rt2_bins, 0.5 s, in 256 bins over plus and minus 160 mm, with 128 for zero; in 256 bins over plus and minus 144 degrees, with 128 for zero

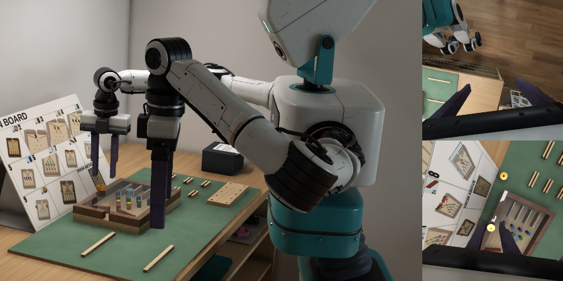R 568 -339 101, 1 0 -100, -100 10 -1, 38. L 359 361 289, 0 0 -100, 0 100 0, 128. Base. Camera 280 1494 733, 0 -96 -27, -100 -2 7

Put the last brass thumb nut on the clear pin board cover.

0 115 66 130 128 128 174 176 128 128 128 128 128 128 0 128 128 128
